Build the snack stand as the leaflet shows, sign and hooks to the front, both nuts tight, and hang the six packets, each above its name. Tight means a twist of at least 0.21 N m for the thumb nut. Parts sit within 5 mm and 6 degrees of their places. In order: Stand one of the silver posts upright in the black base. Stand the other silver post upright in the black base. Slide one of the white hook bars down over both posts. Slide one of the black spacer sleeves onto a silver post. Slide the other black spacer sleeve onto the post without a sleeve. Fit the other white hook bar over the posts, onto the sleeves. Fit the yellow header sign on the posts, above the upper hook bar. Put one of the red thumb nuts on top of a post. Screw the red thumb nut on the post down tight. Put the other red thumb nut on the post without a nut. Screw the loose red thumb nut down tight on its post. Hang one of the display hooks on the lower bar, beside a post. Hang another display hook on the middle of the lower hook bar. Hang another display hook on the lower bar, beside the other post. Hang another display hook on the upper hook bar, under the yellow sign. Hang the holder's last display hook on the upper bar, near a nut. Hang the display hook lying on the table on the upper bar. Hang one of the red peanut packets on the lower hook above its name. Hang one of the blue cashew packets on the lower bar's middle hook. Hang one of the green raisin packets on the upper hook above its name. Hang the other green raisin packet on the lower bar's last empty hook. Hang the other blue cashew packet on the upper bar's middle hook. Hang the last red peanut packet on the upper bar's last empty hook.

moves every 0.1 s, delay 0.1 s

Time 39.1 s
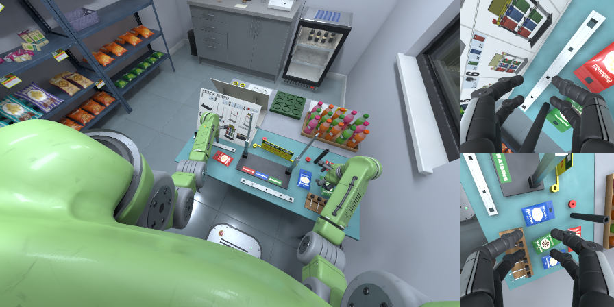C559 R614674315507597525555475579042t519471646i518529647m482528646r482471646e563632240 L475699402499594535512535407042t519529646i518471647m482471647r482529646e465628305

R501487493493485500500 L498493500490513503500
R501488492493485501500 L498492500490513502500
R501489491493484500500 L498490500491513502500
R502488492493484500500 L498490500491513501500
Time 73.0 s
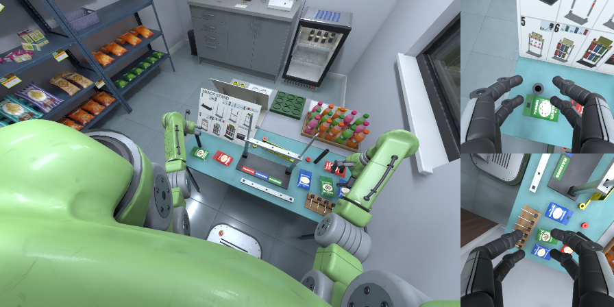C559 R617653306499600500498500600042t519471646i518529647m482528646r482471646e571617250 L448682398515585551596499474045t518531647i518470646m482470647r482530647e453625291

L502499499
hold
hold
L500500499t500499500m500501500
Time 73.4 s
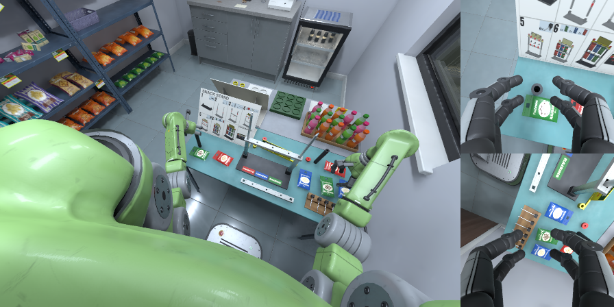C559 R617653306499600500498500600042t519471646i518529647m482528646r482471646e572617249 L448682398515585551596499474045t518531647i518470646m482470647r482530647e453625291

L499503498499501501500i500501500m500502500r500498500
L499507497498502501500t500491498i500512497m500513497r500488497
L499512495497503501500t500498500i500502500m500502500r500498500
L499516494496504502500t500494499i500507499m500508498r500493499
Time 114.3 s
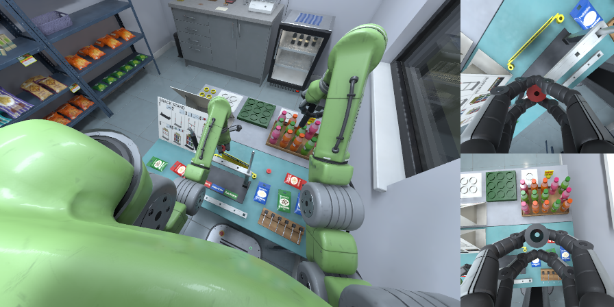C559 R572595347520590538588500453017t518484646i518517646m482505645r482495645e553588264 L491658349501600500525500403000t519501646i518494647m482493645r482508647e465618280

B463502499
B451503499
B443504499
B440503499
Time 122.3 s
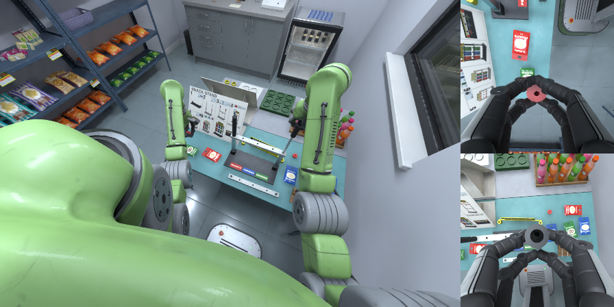C559 R571616349520592535588499452017t518484646i518517647m482505645r482495645e552600262 L447655371500600500458500409000t519501646i518494646m482493645r482508647e455618298

R501521498e500515497
R502521498
R502520498
R501518498
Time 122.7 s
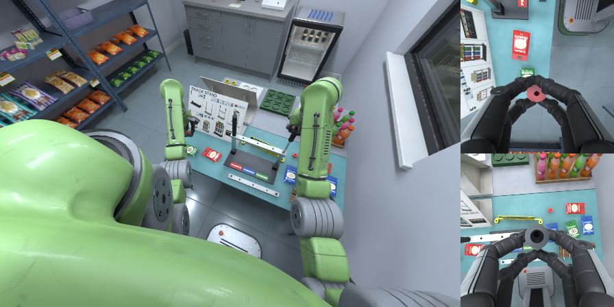C559 R571624349520592535588499452017t518484646i518517647m482505645r482495645e552605260 L447654371500600500458500409000t519501646i518494646m482493645r482508647e455618298

R501520498
R501519499
R501521498
R500521497
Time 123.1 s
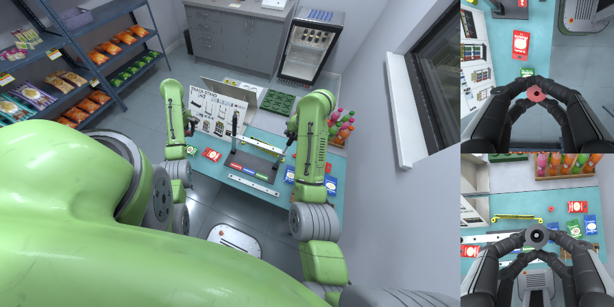C559 R571633349520592535588499452017t518484646i518517647m482505645r482495645e552609258 L447654371500600500458500409000t519501646i518494646m482493645r482508647e455618298

R500520498
R500518499
R500517499
R500514499
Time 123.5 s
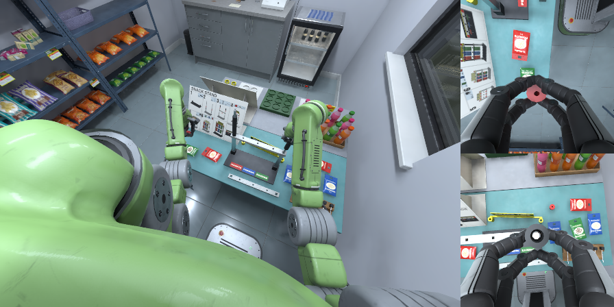C559 R571642349520592535588499452017t518484646i518517647m482505645r482495645e551613256 L447654371500600500458500409000t519501646i518494646m482493645r482508647e455618298

R500510499
R500507500501500500500
hold
hold
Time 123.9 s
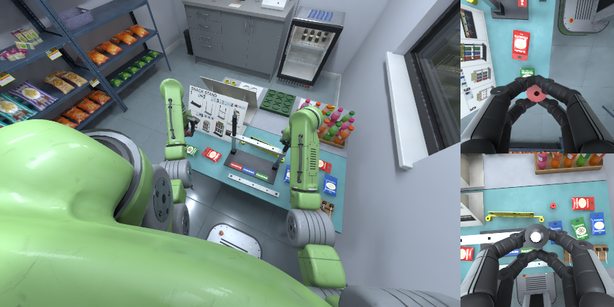C559 R571647349520592535588499452017t518484646i518517647m482505645r482495645e551615255 L447654371500600500458500409000t519501646i518494646m482493645r482508647e455618298

hold
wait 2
R500500498
R500501498t500515493i499476488
R500503498
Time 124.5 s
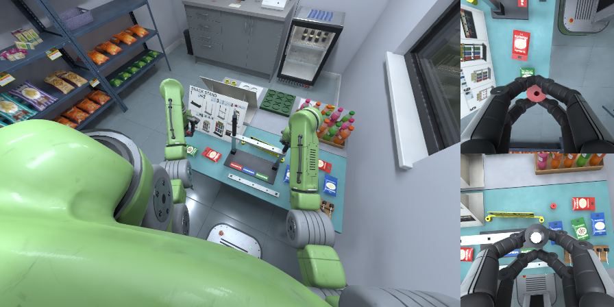C559 R571647349520591535588499452017t518484646i518517647m482505645r482495645e551616255 L447654371500600500458500409000t519501646i518494646m482493645r482508647e455618298

R500503499
R501504498
R501503498
R500504498
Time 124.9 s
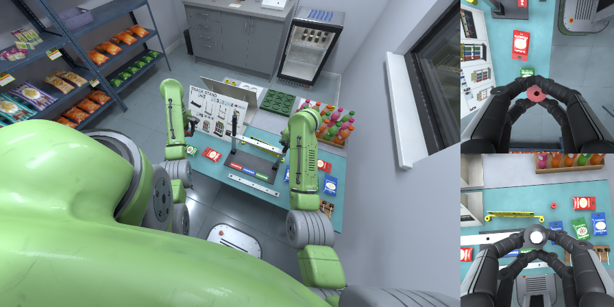C559 R571649349520591535588499452017t518484646i518516646m482505645r482495645e551616254 L447654371500600500458500409000t519501646i518494646m482493645r482508647e455618298

R500504498
R500504498
R500503498
R500504498
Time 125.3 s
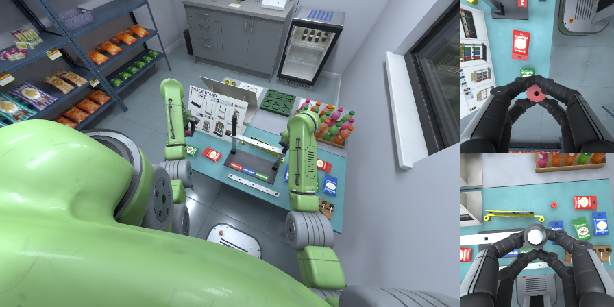C559 R571651349520591535588499452017t518484646i518516646m482505645r482495645e551617254 L447654371500600500458500409000t519501646i518494646m482493645r482508647e455618298

R501504498
R501503498
R500499498
hold
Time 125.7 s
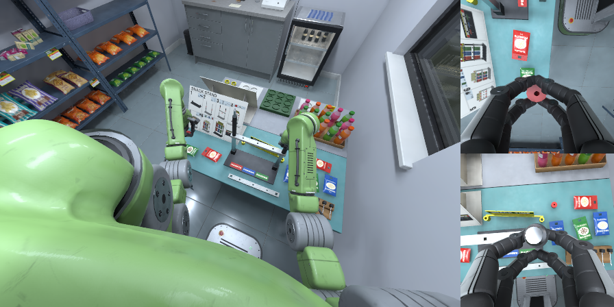C559 R571652349520591536588499452016t518484646i518516646m482505645r482495645e551618254 L447654371500600500458500409000t519501646i518494646m482493645r482508647e455618298

hold
hold
hold
hold
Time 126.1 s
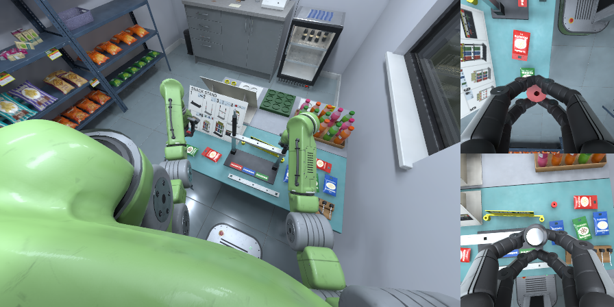C559 R571651349520591535588499452016t518484646i518516646m482505645r482495645e551617253 L447654371500600500458500409000t519501646i518494646m482493645r482508647e455618298

Rt500510496i499484494m500486493r500514493
Rt500502499i500496499m500497499r500503499
Rt500499500i500501500m500501500r500499500
Rt500499500i500501500m500501500r500499500
Rt500498500i500501500m500502500r500498500
Rt500498500i500502500m500502500
Rt500493500i500507500m500510500r500491500
Rt500488501i500512500m500519501r500480501
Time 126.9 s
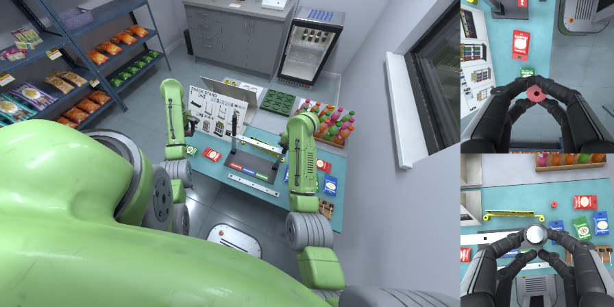C559 R571652349520591535588499452024t518480646i518519647m482509646r482492646e551617253 L447654371500600500458500409000t519501646i518494646m482493645r482508647e455618298

Rt500491501i500509500m500518501
Rt500496500i500505500m500513501
Rt500501500i500501500r500494500
Rt500501500
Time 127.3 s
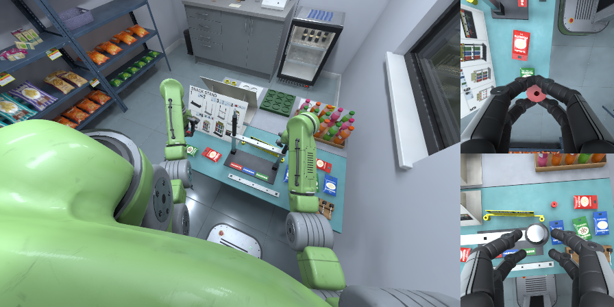C559 R571652349520591535588499452043t518470647i518529647m482527647r482473647e551617253 L447654371500600500458500409000t519501646i518494646m482493645r482508647e455618298

hold
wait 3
R496500490
R492501480
R488502469500499500500
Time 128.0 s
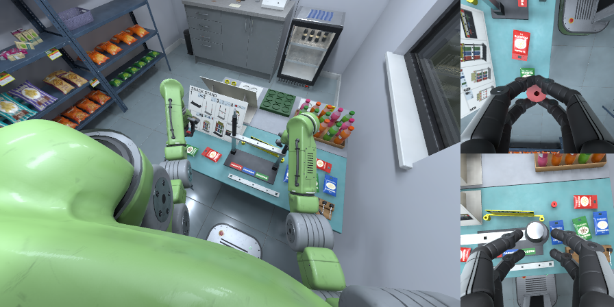C559 R570652348520591535588499452042t518471647i518529647m482529647r482471647e551618252 L447654371500600500458500409000t519501646i518494646m482493645r482508647e455618298

R486503463499498500500
R486506467498496500500
R487508475498493500500
R488511483497489501500
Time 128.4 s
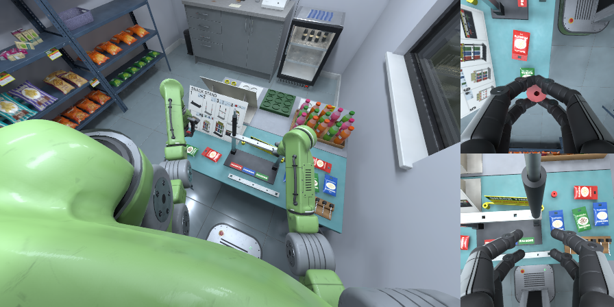C559 R564653335519592535589499455042t518471647i518529647m482529647r482471647e549620240 L447654371500600500458500409000t519501646i518494646m482493645r482508647e455618298

R489514489496486501500
R490515493495484501500
R490515494496484501500
R491514494496484501500
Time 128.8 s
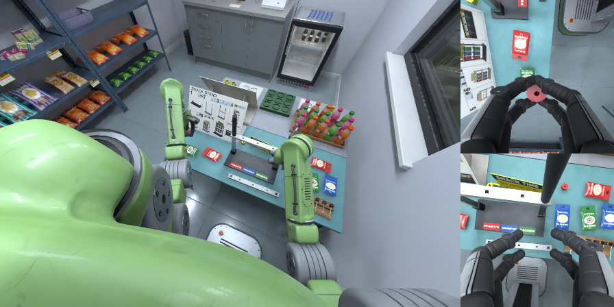C559 R559659330512593534596498473042t518471647i518529647m482529647r482471647e548622235 L447654371500600500458500409000t519501646i518494646m482493645r482508647e455618298

R491514493496484500500
R490513493496483500500
R490513493496483501500
R491512494496484501500
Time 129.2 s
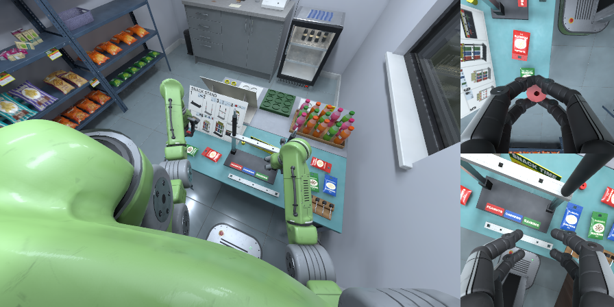C559 R554665328504595530600497497042t518471647i518529647m482529647r482471647e549624234 L447654371500600500458500409000t519501646i518494646m482493645r482508647e455618298

R492512494496484501500
R492514494496484501500
R491516494496484500500
R490517495496484499500
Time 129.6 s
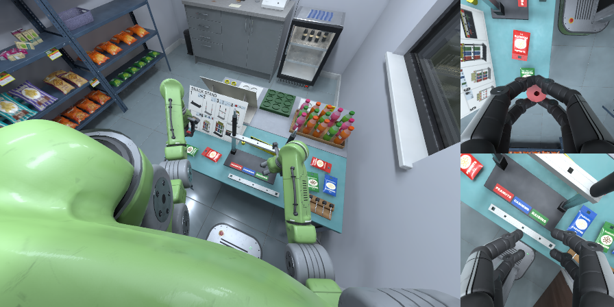C559 R550671325496597524598499521042t518471647i518529647m482529647r482471647e549624235 L447654371500600500458500409000t519501646i518494646m482493645r482508647e455618298

R490519496496484499500
R491522498497484499500
R492525500497484498500
R492526501497484497500e498510510 Le500499501
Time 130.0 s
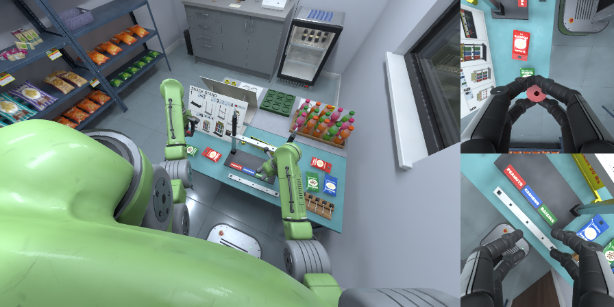C559 R546679324493598517590499543042t518471647i518529647m482529647r482471647e548626237 L447654371500600500458500409000t519501646i518494646m482493645r482508647e455618298

R492526501497484497500
R491526500497484497500
R492525499498484497500
R492525499498484497500
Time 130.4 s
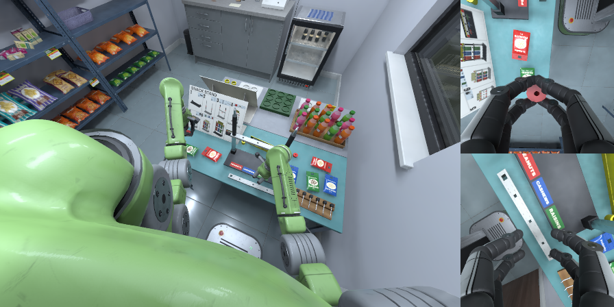C559 R542690325494599510577498563042t518471647i518529647m482529647r482471647e547628242 L447653371500600500458500409000t519501646i518494646m482493645r482508647e455617298

R492524500497484497500
R491524501497484498500
R491524500498484498500
R493522499498486498500
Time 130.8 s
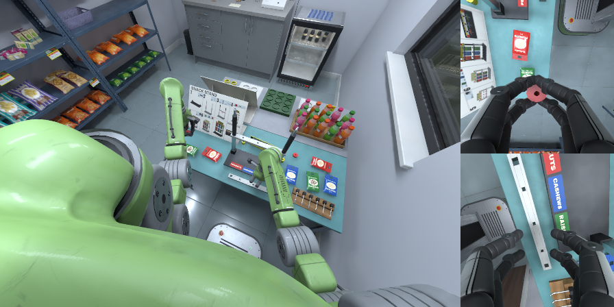C559 R538701326496600504560499580042t518471647i518529647m482529647r482471647e546630246 L447653371500600500458500409000t519501646i518494646m482493645r482508647e455617298

R494519499498488498500
R495515499499490498500
R497511498499493498500
R498506498
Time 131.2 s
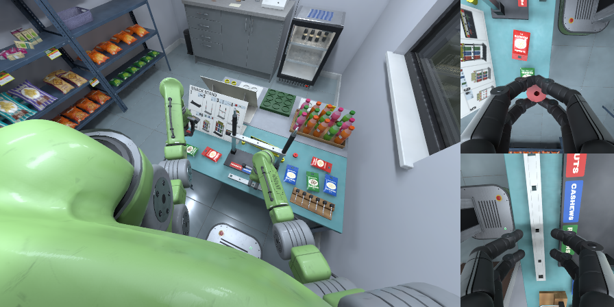C559 R536709326499600500544500590042t518471647i518529647m482529647r482471647e545631250 L447653371500600500458500409000t519501646i518494646m482493645r482508647e455617298

hold
hold
hold
R501502499
R501506499
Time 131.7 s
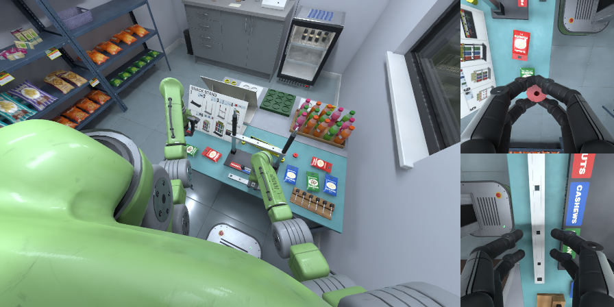C559 R535711325500600499542501591042t518471647i518529647m482529647r482471647e544631251 L447653371500600500458500409000t519501646i518494646m482493645r482507647e455617298

R501509499501499501500
R501511499
R502513499
R502514499
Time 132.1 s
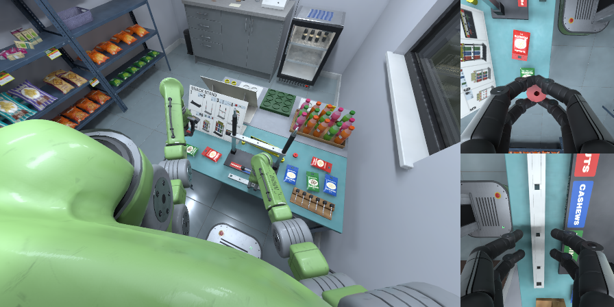C559 R535715326499600500541500591042t518471647i518529647m482529647r482471647e544632251 L447653371500600500458500409000t519501646i518494646m482493645r482507647e455617298

R501513500
R501513499
R500512499
R500511498
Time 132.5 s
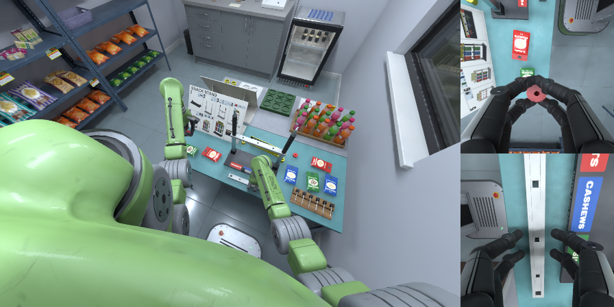C559 R536721326499600500541500591042t518471647i518529647m482529647r482471647e544633253 L447653371500600500458500409000t519501646i518494646m482493645r482507647e455617298

R500507499
R500505500
hold
hold
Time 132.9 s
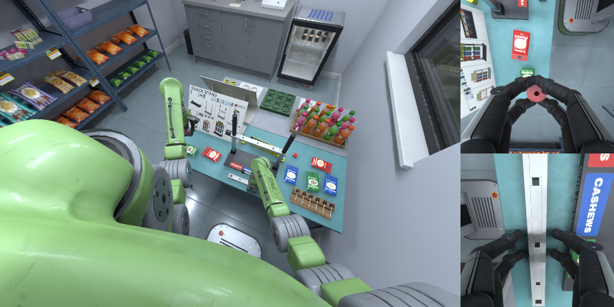C559 R536725326499600500541500591042t518471647i518529647m482529647r482471647e544633254 L447653371500600500458500409000t519501646i518494646m482493645r482507647e455617298

hold
Rt500505500i500495500m500495500r500505500
hold
Rt500505500i500495500m500495500r500505500
Rt500505500i500495500m500495500r500505500
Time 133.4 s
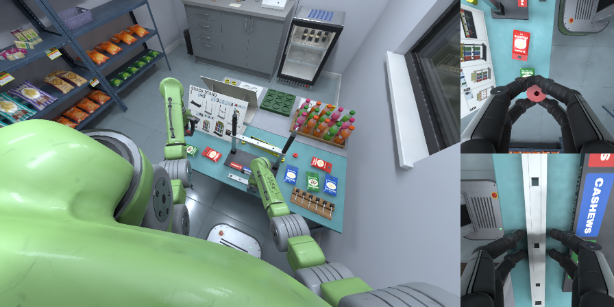C559 R536725326499600500541500591035t518475647i518526647m482525647r482474647e544633255 L447653371500600500458500409000t519501646i518494646m482493645r482507647e455617298

Rt500505500i500495500m500495500r500505500
Rt500505500i500495500m500495500r500505500
Rt500500499i500495500m500495500r500505500
Rt500508497i500490496m500489496r500510496
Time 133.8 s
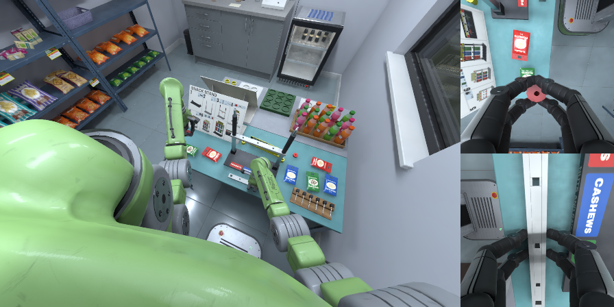C559 R536725326499600500541500591026t518479647i518521647m482521647r482479647e544633255 L447653371500600500458500409000t519501646i518494646m482493645r482507647e455617298

Rt500522491i500471486m500471486r500529486
Rt500533482i500457472m500456472r500544472
Rt500535479i500454468m500453467r500547468
Rt500534480i500454469m500454468r500546469
hold
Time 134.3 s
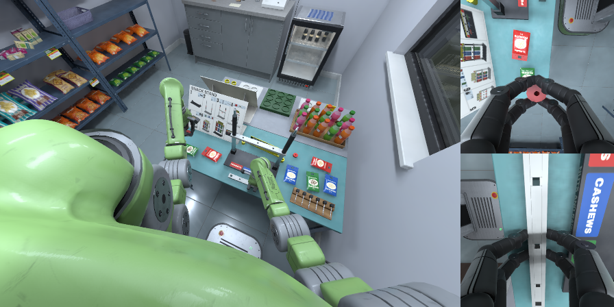C559 R536725326499600500541500591021t519482646i518519646m482519646r482482646e544633254 L447653371500600500458500409000t519501646i518494646m482493645r482507647e455617298

Rr500545470
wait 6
R501489499
R500477499
R499465499
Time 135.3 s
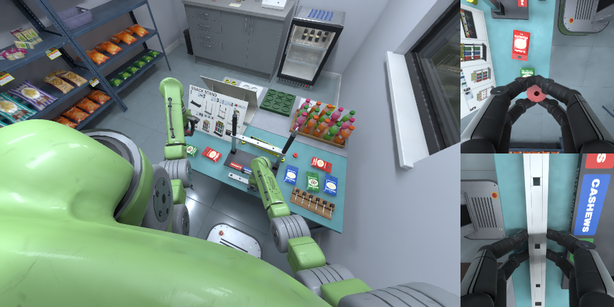C559 R536722326499600500541500591021t519482645i518519646m482519646r482482646e544633254 L447653371500600500458500409000t519501646i518494646m482493645r482507647e455617298

R497458500
R497454504
R497455507
R497456511
